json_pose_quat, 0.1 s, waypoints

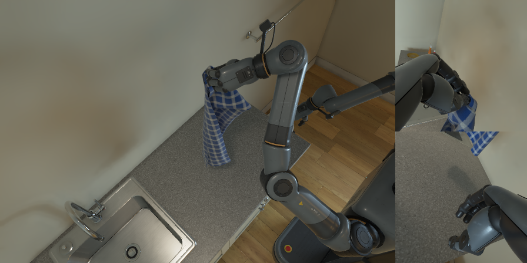R 496 -187 1082, -1 0 -100, 64 77 -1, 36, tips 17 20 124, 26 73 125, 6 73 125, -15 73 121. L 646 197 1683, 82 0 -57, -5 -100 -7, 0, tips 16 -39 123, 24 -52 125, 6 -51 125, -13 -47 121. Camera 250 567 2276, 42 -30 -86, -71 -70 -11
{"right": {"position": [0.496, -0.187, 1.082], "rotation": [0.005, -0.339, -0.941, 0.002], "gripper": 0.036, "thumb": [0.017, 0.020, 0.124], "index": [0.026, 0.073, 0.125], "middle": [0.006, 0.073, 0.125], "ring": [-0.015, 0.073, 0.121]}, "left": {"position": [0.646, 0.197, 1.683], "rotation": [0.018, -0.885, 0.039, -0.464], "gripper": 0.000, "thumb": [0.016, -0.039, 0.123], "index": [0.024, -0.052, 0.125], "middle": [0.006, -0.051, 0.125], "ring": [-0.013, -0.047, 0.121]}}

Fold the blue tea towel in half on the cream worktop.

{"right": {"position": [0.497, -0.187, 1.082], "rotation": [0.004, -0.343, -0.939, 0.002], "gripper": 0.037, "thumb": [0.017, 0.021, 0.124], "middle": [0.006, 0.074, 0.125]}, "left": {"rotation": [0.018, -0.886, 0.042, -0.462], "thumb": [0.021, -0.072, 0.106], "index": [0.022, -0.033, 0.115], "middle": [0.006, -0.038, 0.119], "ring": [-0.012, -0.048, 0.121]}}
